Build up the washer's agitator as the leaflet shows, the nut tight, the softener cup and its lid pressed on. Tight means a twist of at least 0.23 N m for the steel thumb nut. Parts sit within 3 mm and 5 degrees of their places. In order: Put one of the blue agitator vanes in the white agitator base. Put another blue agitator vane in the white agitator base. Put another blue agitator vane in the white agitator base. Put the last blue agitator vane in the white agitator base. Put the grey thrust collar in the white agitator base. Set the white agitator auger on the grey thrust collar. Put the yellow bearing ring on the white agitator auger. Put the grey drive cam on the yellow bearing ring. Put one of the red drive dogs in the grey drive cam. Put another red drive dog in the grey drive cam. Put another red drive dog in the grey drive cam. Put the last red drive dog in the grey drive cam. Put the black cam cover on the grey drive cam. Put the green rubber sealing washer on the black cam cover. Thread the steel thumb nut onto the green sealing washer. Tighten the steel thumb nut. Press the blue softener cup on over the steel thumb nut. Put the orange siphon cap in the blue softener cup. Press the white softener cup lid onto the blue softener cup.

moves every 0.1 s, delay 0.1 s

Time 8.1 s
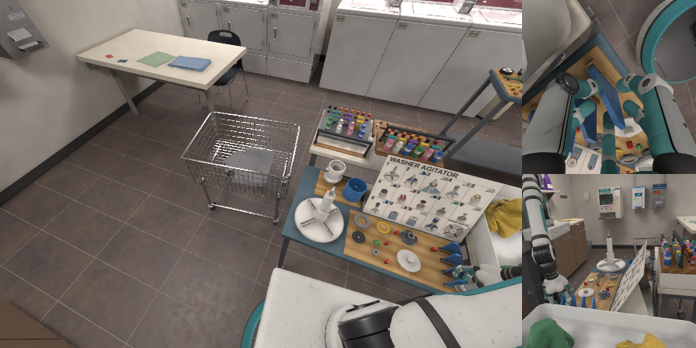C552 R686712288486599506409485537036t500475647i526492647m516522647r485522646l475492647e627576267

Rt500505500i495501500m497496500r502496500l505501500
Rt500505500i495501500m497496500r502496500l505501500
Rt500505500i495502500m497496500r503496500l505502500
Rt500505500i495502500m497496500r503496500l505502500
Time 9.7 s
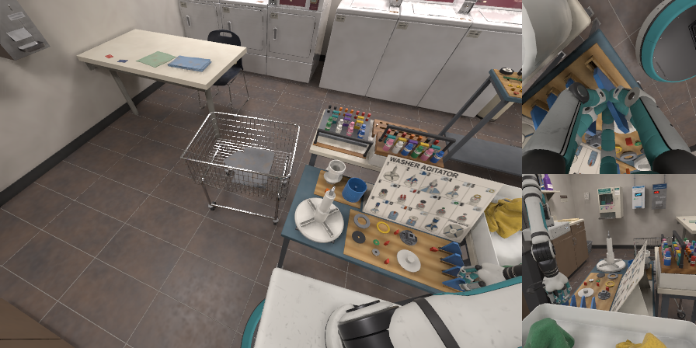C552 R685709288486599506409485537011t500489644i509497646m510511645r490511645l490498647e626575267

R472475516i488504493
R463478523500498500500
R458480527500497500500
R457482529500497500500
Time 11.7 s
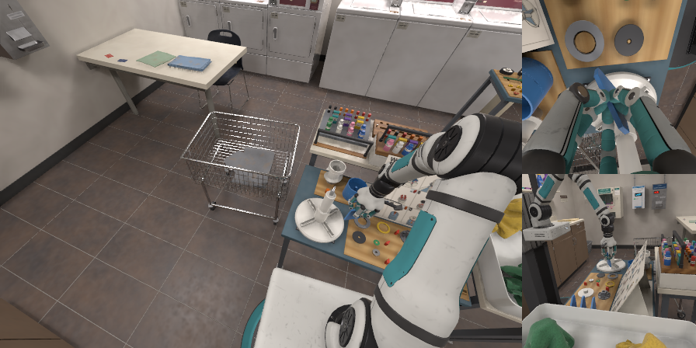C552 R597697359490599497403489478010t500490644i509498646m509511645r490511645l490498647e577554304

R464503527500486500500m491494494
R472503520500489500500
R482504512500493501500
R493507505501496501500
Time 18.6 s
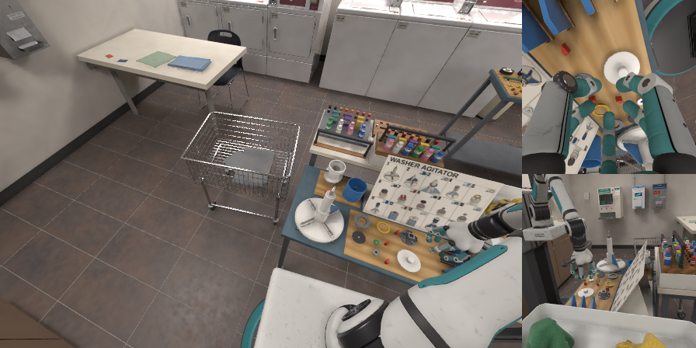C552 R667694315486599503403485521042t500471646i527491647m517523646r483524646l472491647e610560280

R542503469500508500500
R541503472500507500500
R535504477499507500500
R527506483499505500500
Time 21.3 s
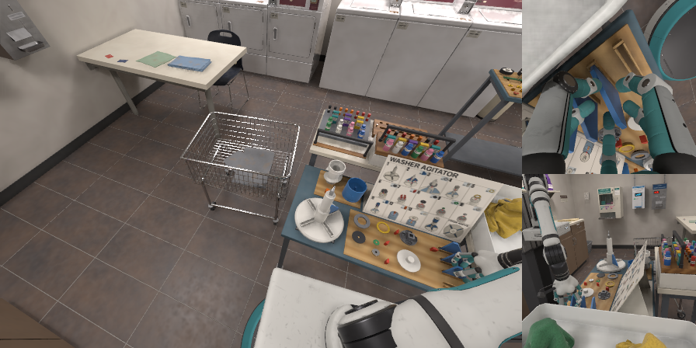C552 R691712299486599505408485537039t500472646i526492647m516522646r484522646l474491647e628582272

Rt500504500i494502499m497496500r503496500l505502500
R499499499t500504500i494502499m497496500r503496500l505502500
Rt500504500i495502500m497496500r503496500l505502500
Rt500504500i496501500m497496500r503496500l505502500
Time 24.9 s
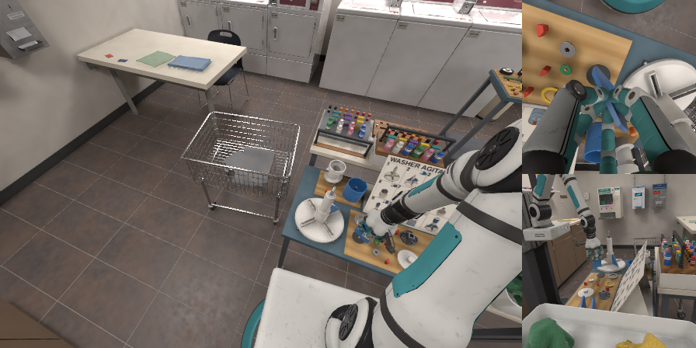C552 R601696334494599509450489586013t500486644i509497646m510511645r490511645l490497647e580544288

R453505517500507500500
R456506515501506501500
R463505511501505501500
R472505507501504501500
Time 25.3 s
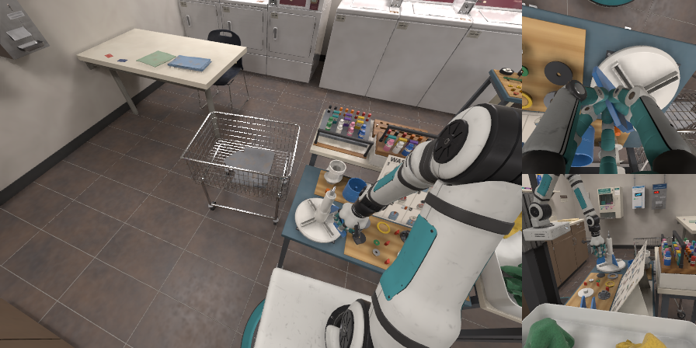C552 R579699342495599510459489591012t500486644i509497646m509511645r490511645l490497647e568544295

R485507503
R496509501500501500500l512501493
R501507500
hold
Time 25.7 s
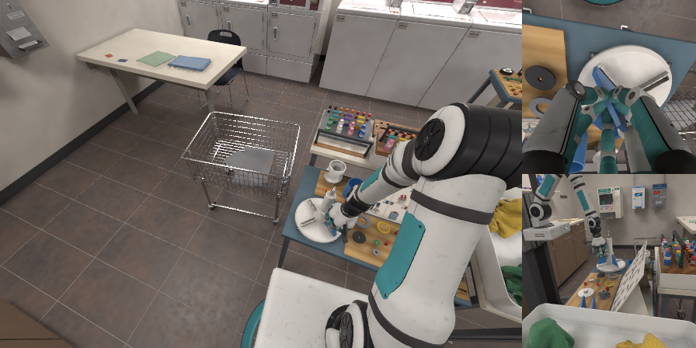C552 R575703343496599510462489592012t500486644i509497646m509511645r490511645l490497647e566546298

hold
hold
Rr510495495
R501500499i487502493
hold
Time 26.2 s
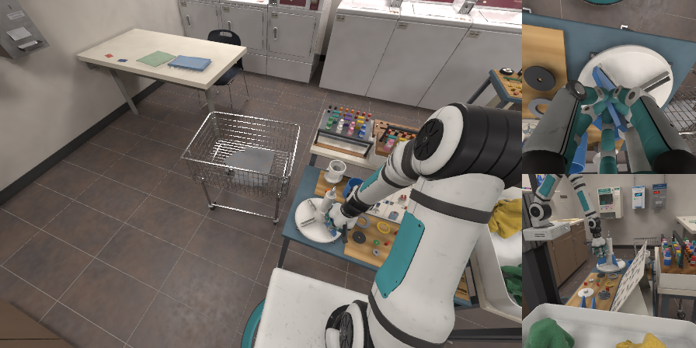C552 R575703343495599510462489592012t500486644i509497646m509510645r490511645l490497647e567547299

Rm490497496
R501499499
Ri487502492
Rm490496495
hold
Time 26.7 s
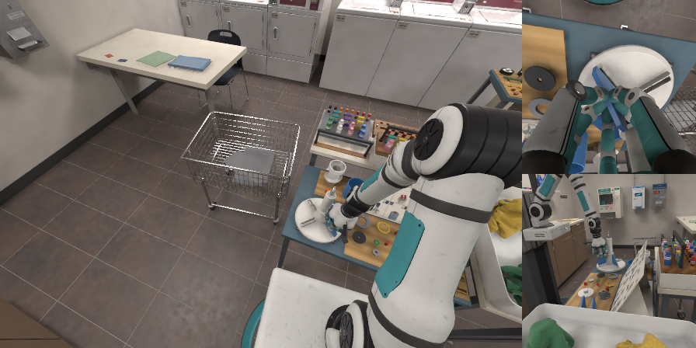C552 R575703343495599510462489592012t500486644i509497646m509511645r490511645l490497647e567547299

R500500501500500501500
R499500503
R499500504
R499501503t499502499
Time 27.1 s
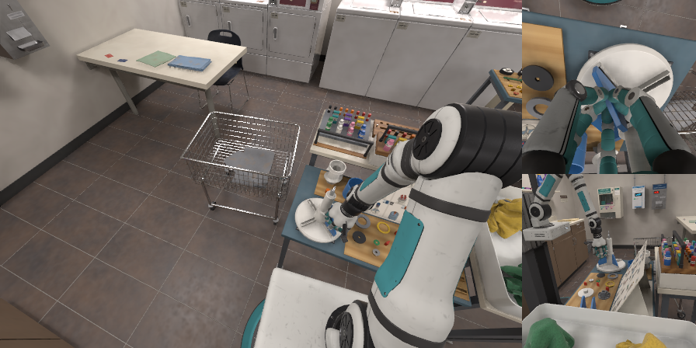C552 R575703344495599510462489592012t500486644i509497646m509511645r490511645l490497647e567547300

R500502502500500501500
R500502501
R500503500t499502499
R500505500t499502499
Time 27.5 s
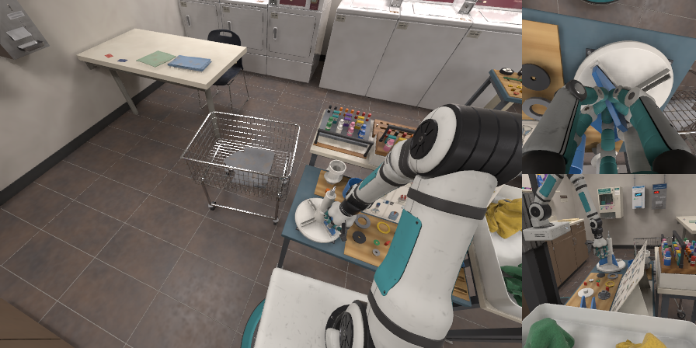C552 R575705346494599510462489592012t500486644i509497646m509511645r490510645l490497647e567548301

R501505500t499502499r511496495l512501494
R501504499t499502499m490497495
R500504498t499502499
R500504499t499502499l512501493
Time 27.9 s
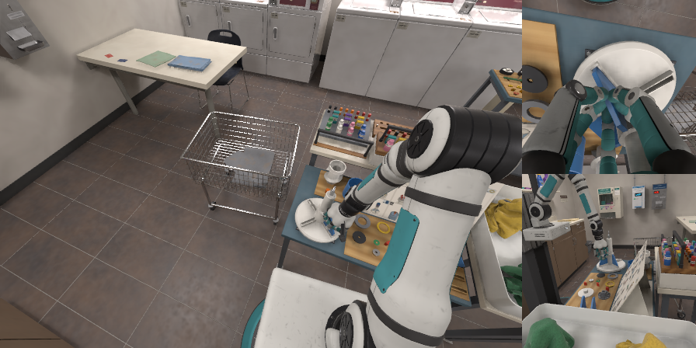C552 R575707346494599510462489592013t500485644i509497646m509511645r490511645l490497647e568550303

R501502499t499502499
R501501498t499502499r511495494
R500499499t499502499
Rt499502499
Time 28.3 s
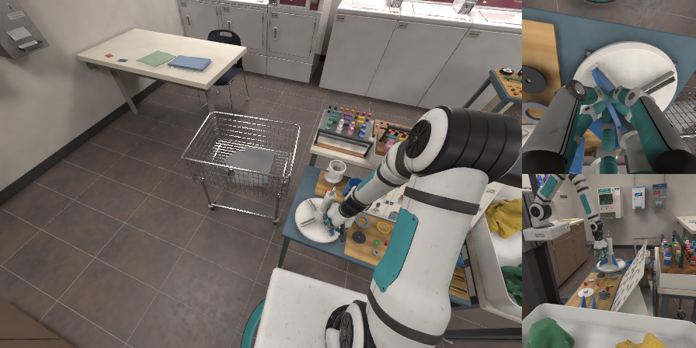C552 R575708346494599510462489592013t500486644i509498646m509511645r490511645l490498647e568551304

Rt499502499
Rt499502499
Rt499502499
Rt499502499
R501500498t500501500i492501496m494498498r506497497l507500497
Rt500501500i499500500m499500500r501500500l501500500
Rt500499500i501500500m500501500r500501500l499500500
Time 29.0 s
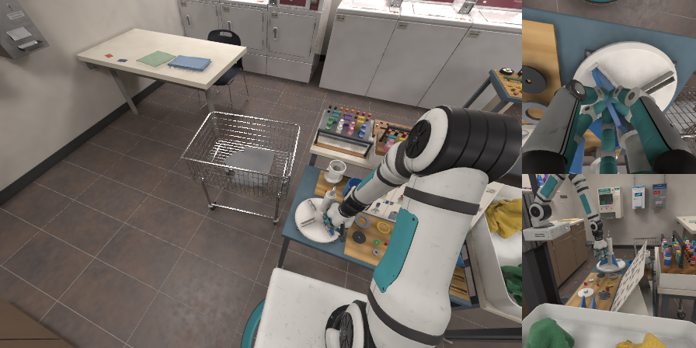C552 R575708346494599510462489592013t500486644i509497646m509511645r490511645l490497647e568551304

Rm500501500
Rt500498500i501499499m500501499r500500499l499499499
Rt500498500r500501499
Rt500495500i504498499m502504499r498504499l496498499
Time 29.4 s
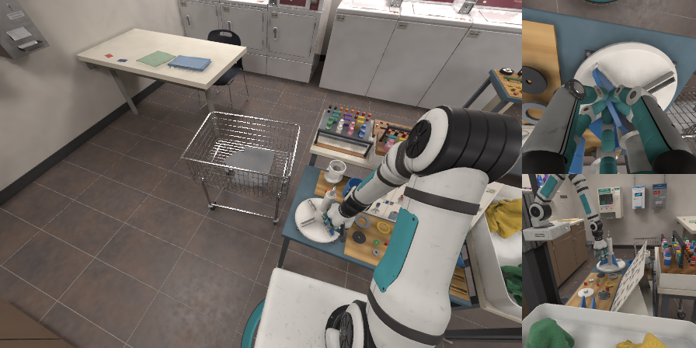C552 R575708346494599510462489592017t500484644i511497646m511513645r488513645l488497647e568551304

Rt500490501i511496500m505509500r495509500l489496499
Rt500491502i513495501m506510501r495509501l487495500
Rm503506502r497506502l490496501
Rt500499501m501501502r500502502l495498501
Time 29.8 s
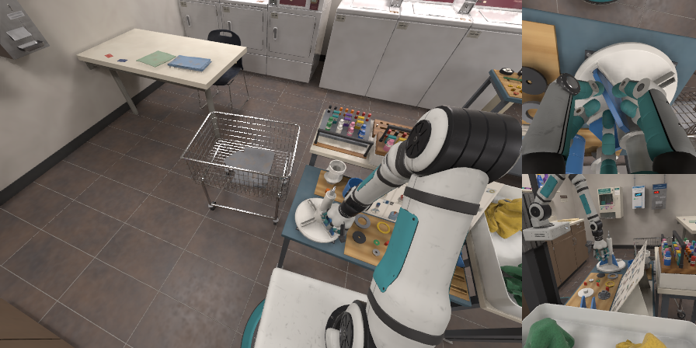C552 R575708346494599510462489592035t500475646i521493646m516521645r484520645l478493646e568551304

Rr501500501
R500493499
R500482500
R502476499500499500500t500497500i503499500m501502500r498502500l497499500
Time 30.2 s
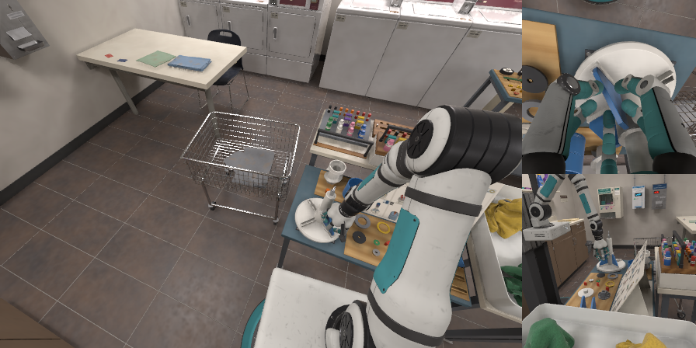C552 R574706346494599510462489592036t500475646i525492647m516521647r485521647l475492647e568550303

R504478497
R513484493500497500500t500497500
R527490487500493500500
R540493482500491500500
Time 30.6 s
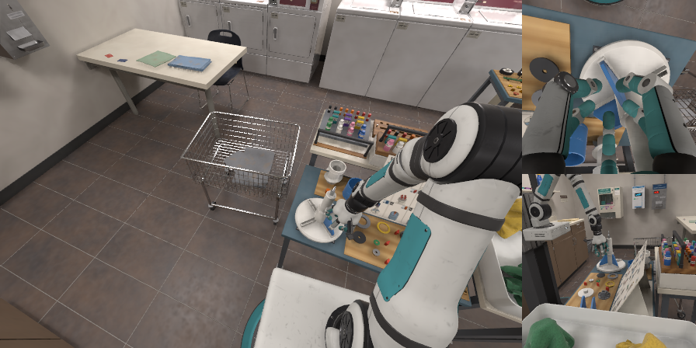C552 R581697343493599509456489589041t500471646i527491647m517523647r483523647l473491647e569544294

R546494479500489500500
R549494478500488500500
R550493479500489500500
R551493481500489500500
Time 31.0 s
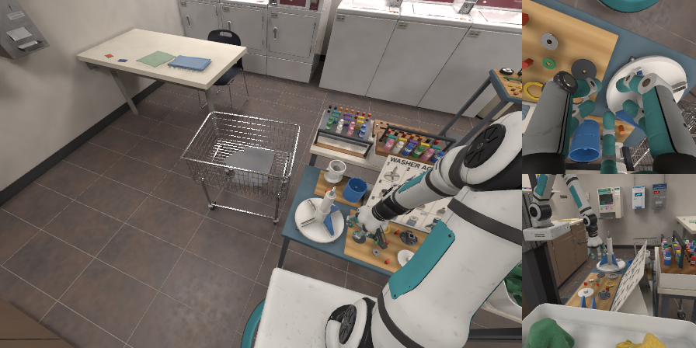C552 R599695335491599509443488582041t500471646i527491647m517523647r483523647l472491647e577543289

R552493484500489500500
R553494486500490500500
R553494488500490500500
R553495490500490499500
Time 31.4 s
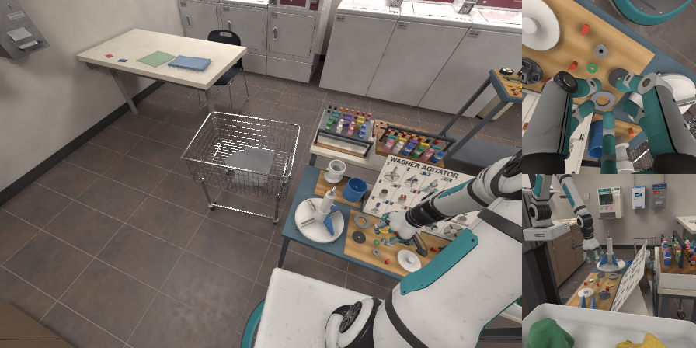C552 R622692329489599508431487571042t500471646i528491647m517523647r483523647l472491647e587545284

R554497492501490499500
R554500491501491500500
R554502490500491500500
R553503489500491499500
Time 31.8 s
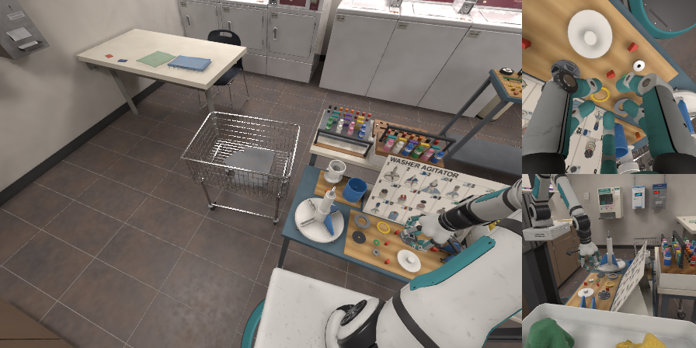C552 R646692325487599507421486560042t500471646i528491647m517523647r483523647l472491647e599551282

R552504488501492499500
R551505487501492500500
R551506486501492500500
R550507486501493499500
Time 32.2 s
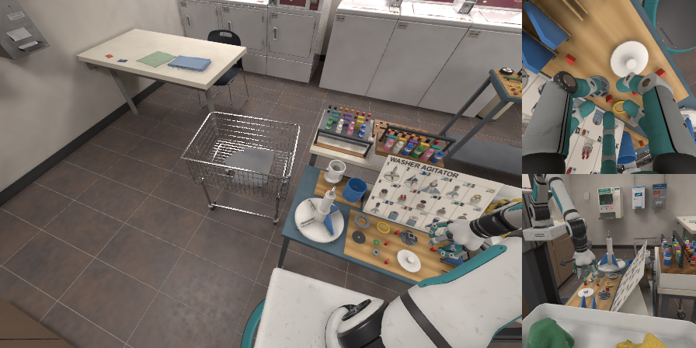C552 R670694320486599506414485548042t500471646i528491647m517523647r483523647l472491647e611561281

R549507484500493499500
R545506484500493500500
R538505486501495500500
R527505489501497499500
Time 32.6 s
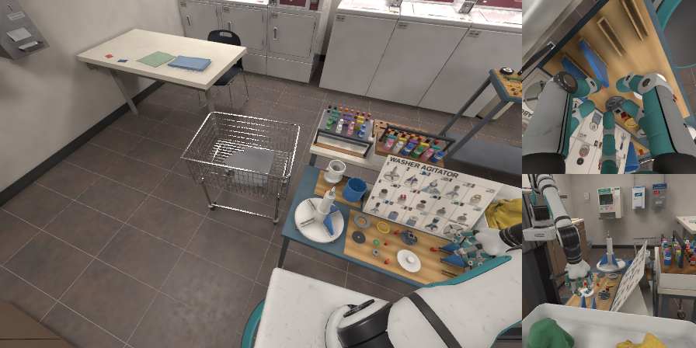C552 R691697313485599505409484539042t500471646i528491647m517523647r483523647l472491647e622575278

R513507494
R504507498500499499500
hold
hold
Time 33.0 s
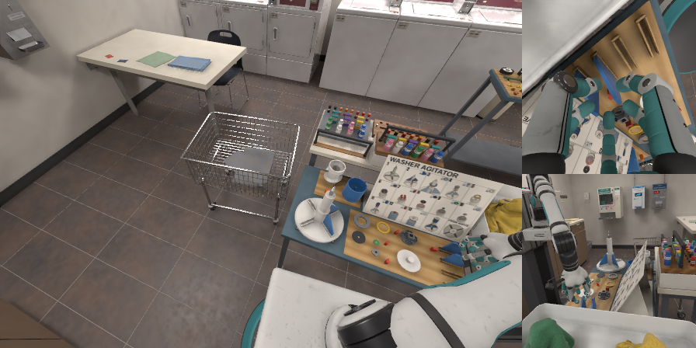C552 R697701311485599506408484536042t500471646i528491647m517523647r483523647l472491647e627582277

hold
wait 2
R498498500
R497498500
hold
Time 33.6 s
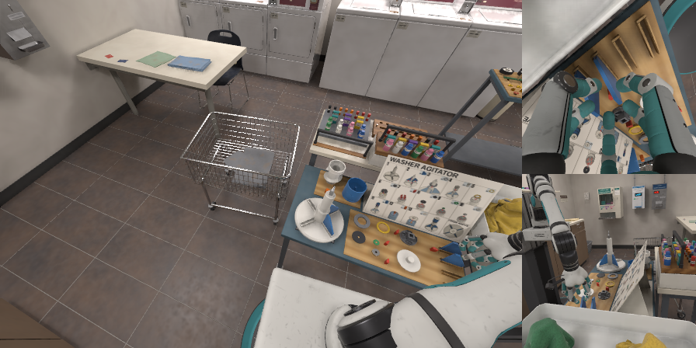C552 R697700311485599506408484536042t500471646i528491647m517523647r483523647l472491647e626582277

hold
R499499499
R499500499
R499507499
R498515499500501500500
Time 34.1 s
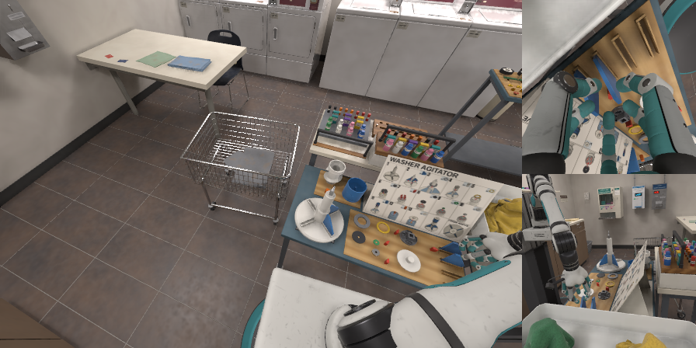C552 R697700311485599506408484536042t500471646i528491647m517523647r483523647l472491647e626582277

R499520499
R500520499
R499516499
R498511499
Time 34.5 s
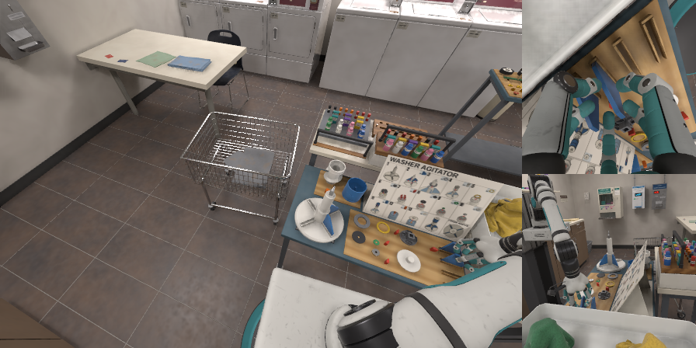C552 R697709311485599506409484537042t500471646i528491647m517523647r483523647l472491647e628588277

R499505499
hold
hold
Rt500501500i498501500m499498500r501499500l502500500
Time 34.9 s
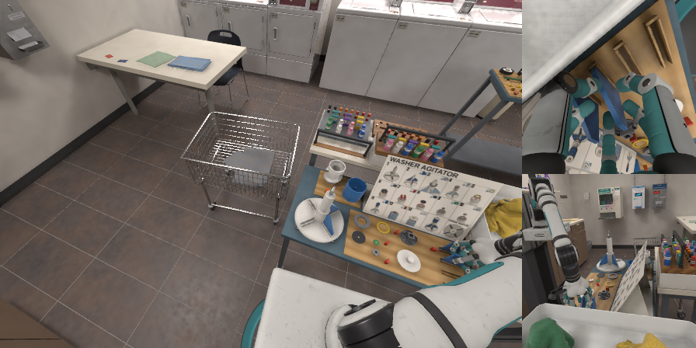C552 R697712311485599506409484537042t500471646i528491647m517523647r483523647l472491647e629590277

Rt500504500i495502500m497495500r503496500l505502500
Rm496495500
Rt500504501i495502500m496495500r503496500l505502500
Rt500504501i495502500m496495500r504496500l505502500
Rt500505500i495502500m496495500r504496500l505502500
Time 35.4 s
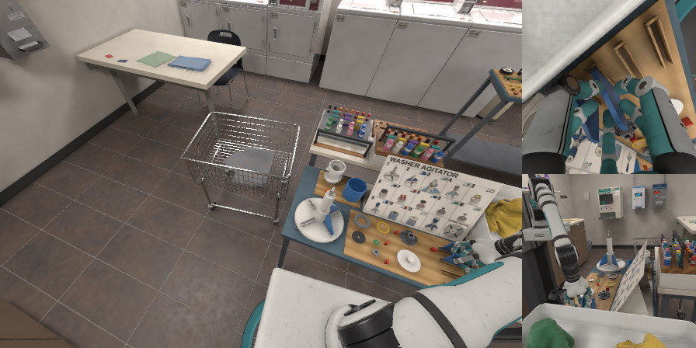C552 R697712311485599506409484537032t500475647i523493647m513518647r485520647l477493647e629590277

Rt500506500i494502500m496495500r504495500l506502500
Rt500506499i494501499m496495499r503495499l506502499
Rt500506500i494502500m499499499r500499500l506502500
Rt500500499i495502500l505501500
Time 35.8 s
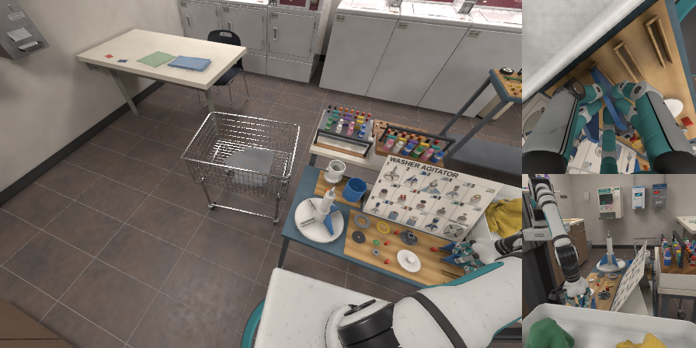C552 R697712311485599506409484537020t500481647i516495647m510513648r489515647l483495647e629590277

Ri495502500r500501499l505501500
Ri494502499r501500499l506502499
Ri494502499l506502499
Ri496501500m499499499l502501499
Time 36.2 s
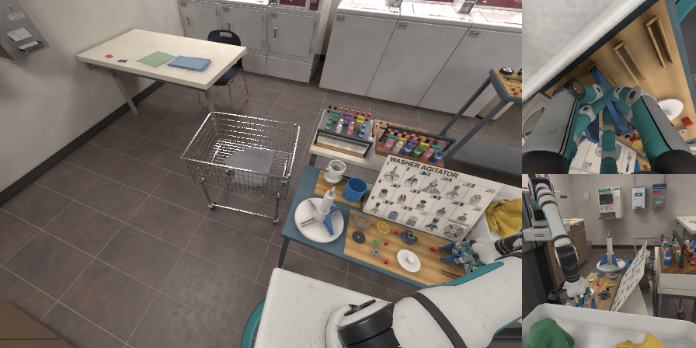C552 R697712311485599506409484537021t500481646i511497647m510514647r488516647l489496647e629590277

Rt500503499i494501496m496495497r504495497l506502496
Rt500506497i490503493m493491494r507492495l510503493
R499496500t500508496i488503491m491489493r508490493l514504491
R498486501
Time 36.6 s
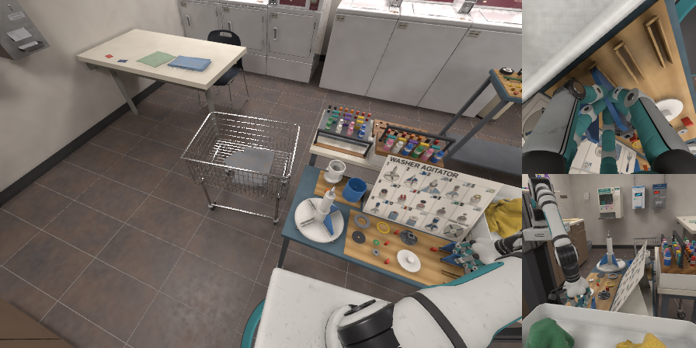C552 R697712311485599506409484537016t500484645i509497647m510512646r489513646l489497647e629590277

R494478502500501500500m492492494r507493495
R485475505500504500500t500502499
R475476510499506500500
R464479514498508499500r507495496
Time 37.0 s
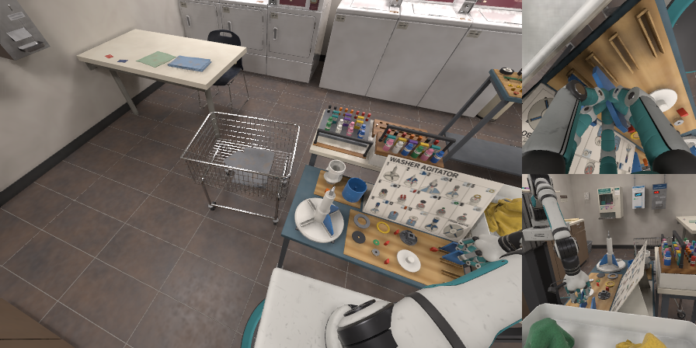C552 R693705312486599506410484540012t500487644i509497646m509510645r490511645l490497647e626582278

R455482515498510499500
R449484515499512500500
R447487513499513500500i489504493
R449489510498513500500
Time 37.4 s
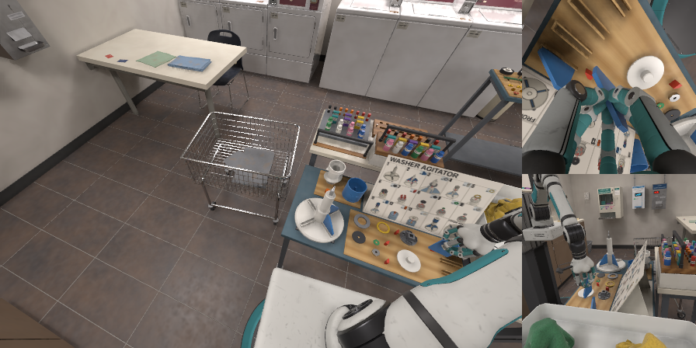C552 R675697319488599506417487554012t500487644i509497646m509510645r490511645l490497647e615566280

R450489509498514500500
R449490508499515500500
R447490507499516500500
R447491506498517500500r508496496
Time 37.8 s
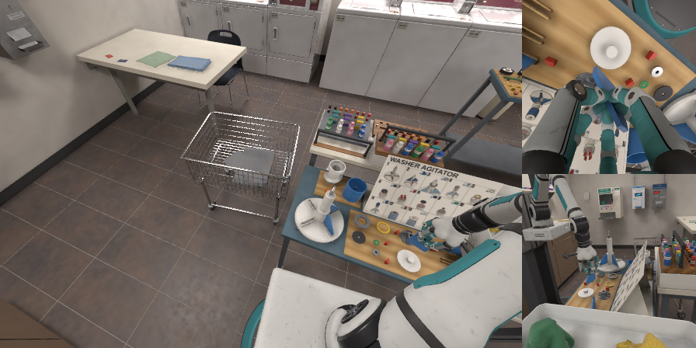C552 R653693323490599506430489571012t500487644i509497646m509510645r490511645l490497647e603554282

R447492505498518500500
R447493504499518500500m491493494
R448493503499519500500i488505493
R449494503499521500500
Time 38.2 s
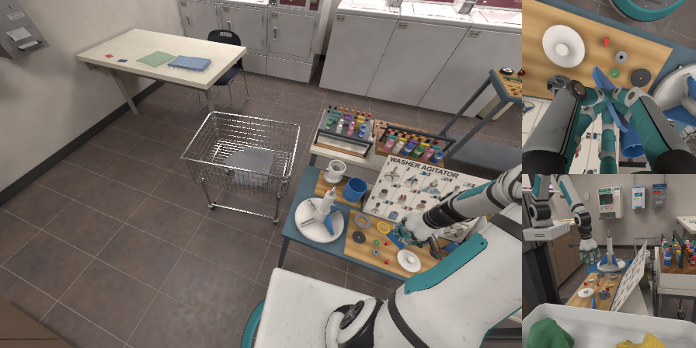C552 R629689326493600506452492587012t500487644i509497646m509510645r490511645l490497646e589545282

R449495502499522500500
R448495501499522500500
R448496500499523500500
R448497501500524499500l514503492
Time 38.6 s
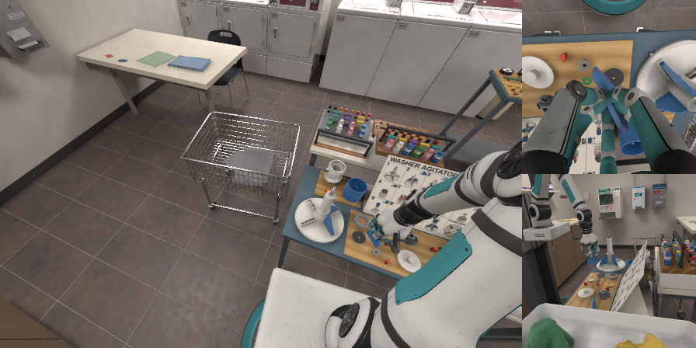C552 R606687327496600506483494598012t500487644i509497646m509510645r490511645l490497646e576538280

R448498503500525499500
R451499505500524500500t500501500i488505492
R454500506500523500500
R457503509501524500500
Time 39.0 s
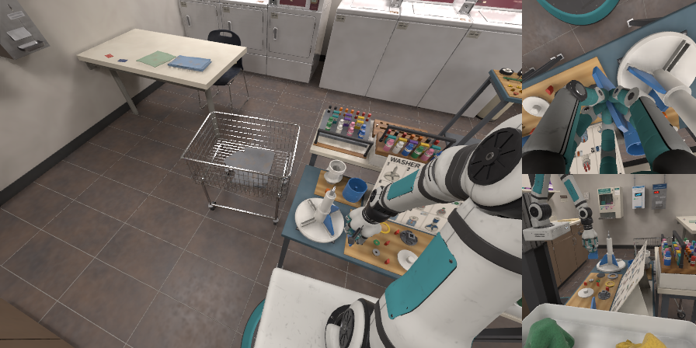C552 R584686329501600506520494598012t500487644i509497646m509510645r490511645l490497647e564535279

R459505512501524500500
R461507515501524500500
R464510520501525500500
R467512525502526500500m490494494r508497496l514503491
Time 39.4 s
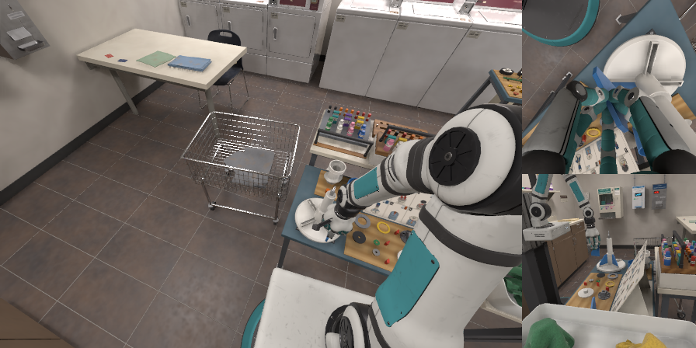C552 R565689334505600506554493584012t500487644i509497646m509510645r490511645l490497647e556536284

R473516531502528500500
R480518535503529500500
R490517532503525500500
R497514524502519500500
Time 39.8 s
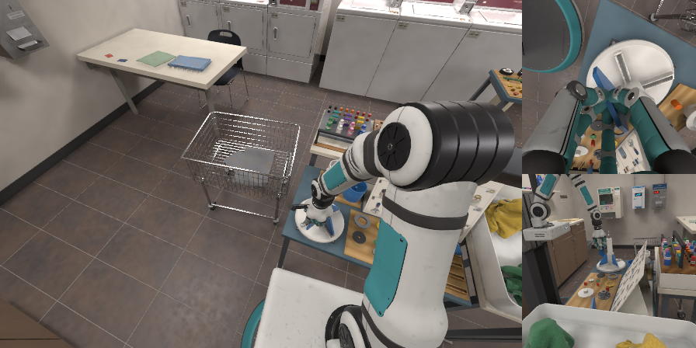C552 R553696348508599506583490555012t500487644i509497646m509510645r490511645l490497646e549543297

R500513512501510500500
R500511502501503500500
R501506498
hold
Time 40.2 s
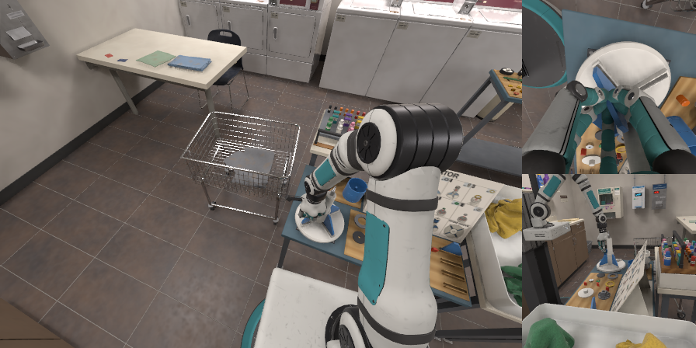C552 R551702354510599505592489538012t500487644i509497646m509510645r490511645l490497646e548549304

R501499499
Rr509497497
hold
hold
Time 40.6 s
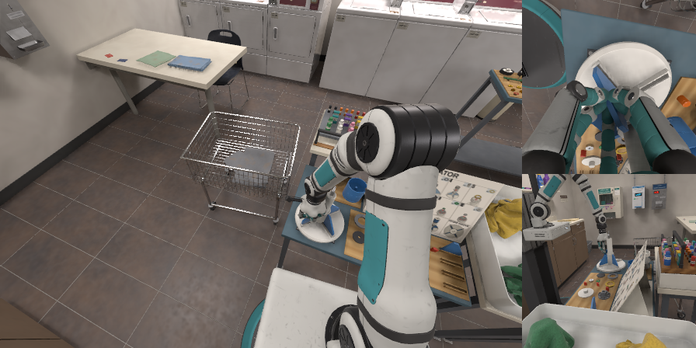C552 R552703354510599506592489539012t500487644i509497646m509510645r490511645l490497646e548550305

R501499499
R502499498r509497496
hold
R501499499
hold
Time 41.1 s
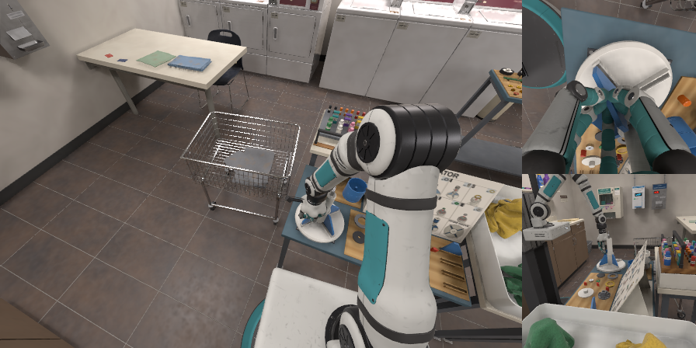C552 R552703354510599506592489539012t500487644i509497646m509510645r490511645l490497646e548549305

hold
R501500500500501499500
R501502500
R501503500500501499500
R501504500
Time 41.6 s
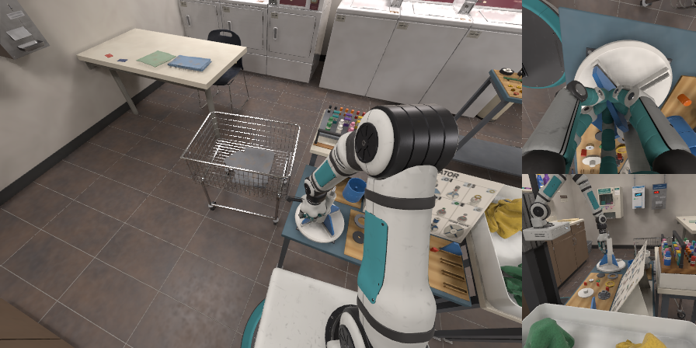C552 R552703354511599506592488538012t500487644i509497646m509510645r490511645l490497646e548550305

R500504500500500499500
R500503500
R500503500
R501504499
